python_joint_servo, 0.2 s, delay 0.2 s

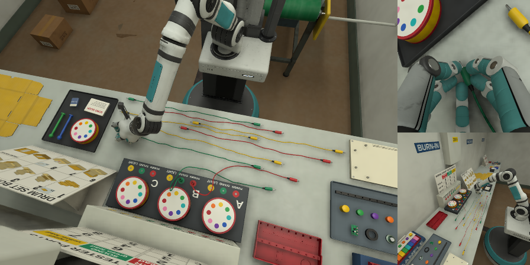R joints 19 33 101 -60 50 -64, 559 -333 21, -2 -71 -70, 3 70 -71, 19, tips 0 -18 147, 18 -6 146, 12 12 145, -12 12 145, -17 -6 147. Torso joints 496. Base. Camera 808 116 819, -37 -15 -92, -24 97 -6
arm.servo_j([0.326, 0.569, 1.767, -1.053, 0.879, -1.122])
arm.gripper.move(0.019)
arm.move_thumb(0.000, -0.018, 0.147)
arm.move_index(0.018, -0.006, 0.146)
arm.move_middle(0.012, 0.012, 0.145)
arm.move_ring(-0.012, 0.012, 0.145)
arm.move_little(-0.017, -0.006, 0.147)
torso.move(0.496)
base.move(0.000, 0.000, 0.000)

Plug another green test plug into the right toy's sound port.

arm.servo_j([0.327, 0.534, 1.766, -1.029, 0.899, -1.164])
arm.gripper.move(0.000)
arm.move_thumb(0.000, -0.008, 0.141)
arm.move_index(0.005, -0.002, 0.139)
arm.move_middle(0.003, 0.004, 0.139)
arm.move_ring(-0.003, 0.004, 0.139)
arm.move_little(-0.003, -0.001, 0.139)
